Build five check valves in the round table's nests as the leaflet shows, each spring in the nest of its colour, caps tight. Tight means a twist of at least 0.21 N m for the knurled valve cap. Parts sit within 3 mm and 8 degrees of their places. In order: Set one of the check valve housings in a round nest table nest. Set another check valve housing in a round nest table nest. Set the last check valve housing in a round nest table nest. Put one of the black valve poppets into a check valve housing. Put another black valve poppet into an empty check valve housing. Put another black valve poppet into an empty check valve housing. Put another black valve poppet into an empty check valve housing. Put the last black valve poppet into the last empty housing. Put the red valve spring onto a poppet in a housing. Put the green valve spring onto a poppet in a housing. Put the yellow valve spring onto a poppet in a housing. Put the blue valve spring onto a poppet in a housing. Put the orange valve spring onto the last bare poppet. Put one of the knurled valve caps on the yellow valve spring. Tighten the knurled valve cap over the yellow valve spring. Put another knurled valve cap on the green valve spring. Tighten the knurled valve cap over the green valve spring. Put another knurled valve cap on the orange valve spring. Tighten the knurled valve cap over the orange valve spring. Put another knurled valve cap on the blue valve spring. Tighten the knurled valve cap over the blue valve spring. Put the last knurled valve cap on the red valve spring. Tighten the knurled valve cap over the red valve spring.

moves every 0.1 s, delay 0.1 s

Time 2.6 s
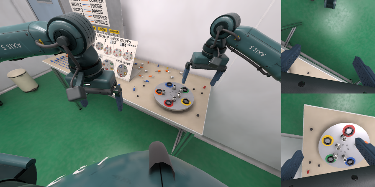C545 R561572340502600500401502511110e605542284 L465568303501600500401501516110e392524300 E508545

hold
B505502500
B516508500
B530515500
B541521500
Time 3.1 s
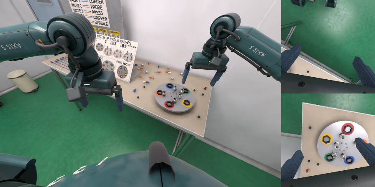C544 R563575343501600500400501510110e608546289 L468572304500600501401500515110e395528302 E508545

B545523500
B541520500
B532515500
B517508500
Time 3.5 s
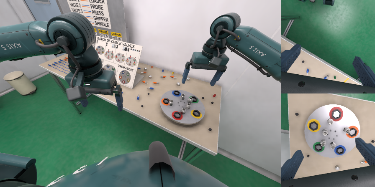C544 R559578343502600499401502513110e603548284 L463574308501600500402501518110e391530304 E508545

hold
hold
hold
hold
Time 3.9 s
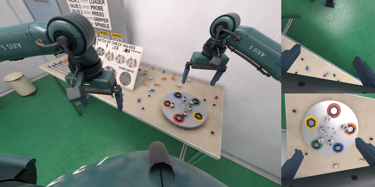C544 R562573342502600500401502510110e606543287 L466569304501600500401501516110e394525302 E508545

hold
hold
hold
hold
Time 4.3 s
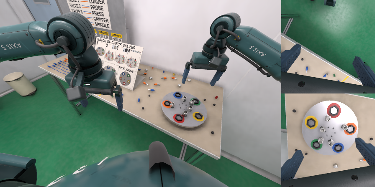C545 R562573342502600500401502510110e606543287 L466570305501600500401501516110e394525302 E508545

R501500499
B501501500
R502500498 B502502500
R502500497 B503503500
R502500496 B503503500
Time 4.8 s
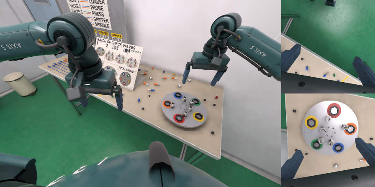C545 R562573342502600500401502510110e607543287 L466569305501600500401501516110e394525302 E508545

R503500496 B504503500
R504500495 B504504500
R504500495 B505505500
R503500494 B505505500
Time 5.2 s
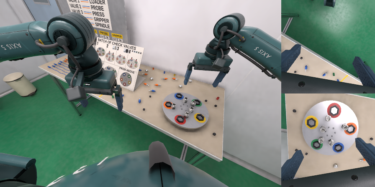C544 R563575338502600500400502510110e608546283 L466571302501600500401501515110e393527298 E508545

R504500493 B506506500
R506501492 B507506500
R506500492 B507507500
R506500492 B508507500
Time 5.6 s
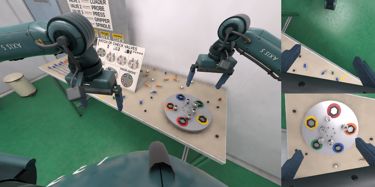C545 R566574336502600500401502511110e612545281 L467570305501600500401501516110e394526302 E508545

R507500491 B508507500
R507500490 B509508500
R507500490 B509509500
R507500489 B510509500
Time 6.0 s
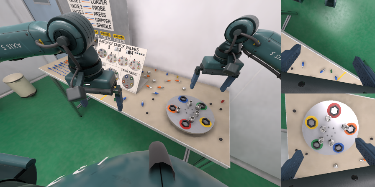C544 R569576338501600500401501511110e615547284 L467572310501600500401501516110e394528307 E508545

R508500489 B510509500
R509500489 B510510500
R508500489 B510510500
R508500488 B511510500
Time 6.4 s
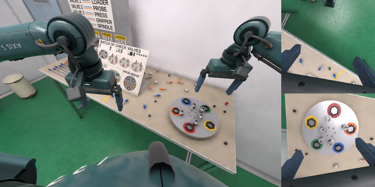C545 R568576328501600500401501511110e614547274 L463572305501600500401501516110e390528303 E508545

R509500487 B511510500
R510500487 B512511500
R509500487 B512511500
R509500487 B512512500
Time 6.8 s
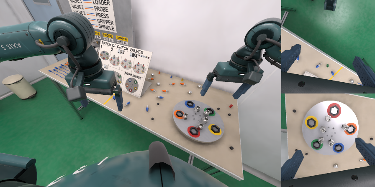C545 R575576326501600500401501510110e622548272 L466573307501600500401501515110e393529304 E508545

R510500486 B512512500
R510500486 B512511500
R510500486 B513511500
R510500486 B513512500
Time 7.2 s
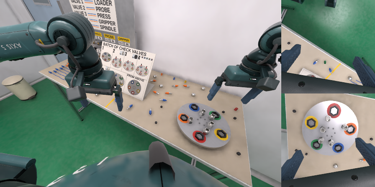C544 R581574318502600500401502510110e627545264 L467570305501600500401501515110e395526302 E508545

R510500486 B513512500
R509500486 B512512500
R510500485 B512512500
R511500485 B513512500
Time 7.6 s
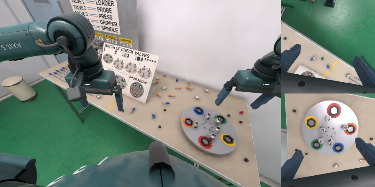C545 R582573311502600500401502510110e627543255 L465569305501600500401501515110e392525302 E508545

R510500486 B513512500
R510500487 B513512500
R510500486 B512512500
R509500486 B512511500
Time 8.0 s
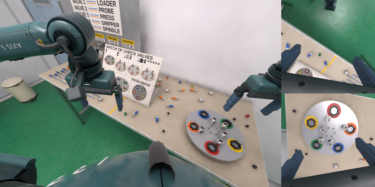C545 R585577300501600500401501511110e628547243 L464574300501600500401501516110e391529298 E508545

R509500486 B512511500
R510500487 B512511500
R509500488 B512511500
R509500487 B511511501
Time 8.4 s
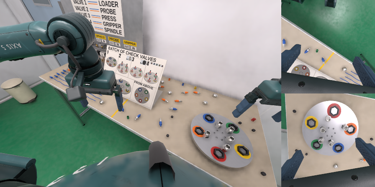C544 R594575299501600500401501510110e634543239 L467571305501600500401501516110e395527302 E508545

R509500487 B511511500
R508500488 B511510500
R508500489 B511509500
R508500489 B510509500
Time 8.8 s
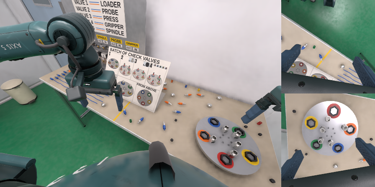C545 R596575293502600500401502510110e634541231 L466571304501600500401501515110e393527302 E508545

R508500489 B509509500
R507500490 B509509500
R507500490 B509508500
R507500491 B508508500
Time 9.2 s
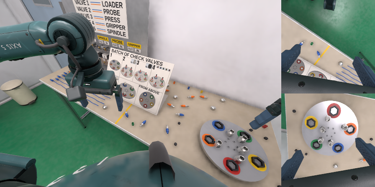C545 R599574288502600500401502511110e634538223 L466571304501600500401501516110e393526302 E508545

R506500492 B508507500
R506500491 B507507500
R505500492 B507507500
R505500493 B506506500
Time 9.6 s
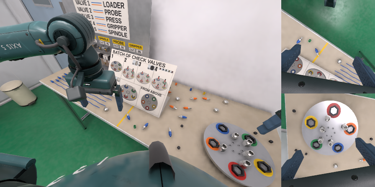C544 R604574286502600500401502510110e635536219 L468571305501600500401501515110e395526302 E508545

R504500494 B506505500
R505500494 B505505500
R504500495 B505504500
R503500496 B504504500
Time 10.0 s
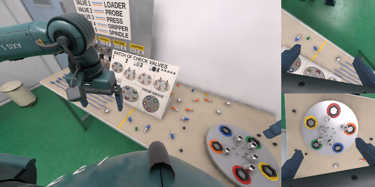C545 R608575283501600500400501509110e637536215 L469572304501600500401501514110e397527300 E508545

R503500496 B503503500
R502500497 B502503500
R502500497 B502502500
hold
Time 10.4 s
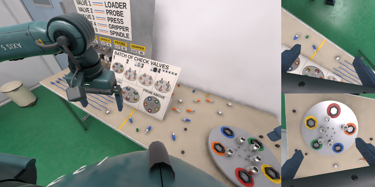C545 R607576276501600500401502510110e634536207 L468572301501600500401501516110e395528298 E508545

B501501500
R500500499
hold
R500500500
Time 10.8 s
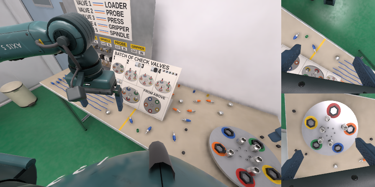C545 R607576276501600499401502510110e633535207 L468572301501600500401501516110e395528298 E508545

hold
hold
hold
E496500
E477500
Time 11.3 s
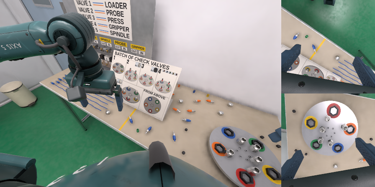C545 R607576276502600500401502510110e634535206 L468572301501600500401501516110e395528298 E508545

E446500
E412500
E388500
E380500
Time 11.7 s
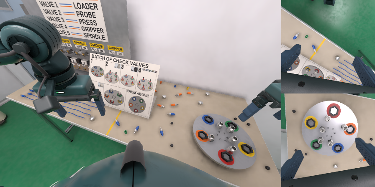C545 R597575297502600500400502491110e636534234 L456571296501600500400501497110e385527279 E494545

E391500
E418500
hold
hold
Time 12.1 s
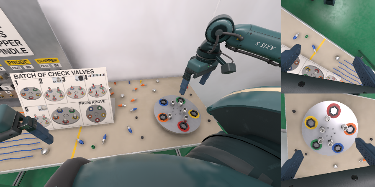C545 R556575334501600501415502447110e619534295 L430571267500600501413501451110e375527220 E468545

hold
hold
hold
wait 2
R501505499500501500460
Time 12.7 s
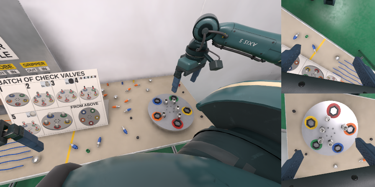C545 R547574339501600501419502441110e613534305 L427571263500600501416501445110e375526212 E466545

R501511498500501500460
R502517496500502500460
R503522495500502500460
R503524495500502500460
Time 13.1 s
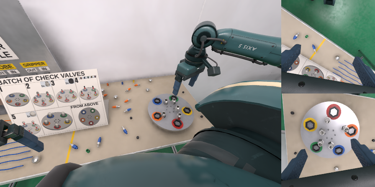C545 R548579338501600501418502442092e614533303 L427571263500600501416501445110e375526212 E466545

R502524495500503500460
R502524494500503500460
R502524494500503500500
R503524494
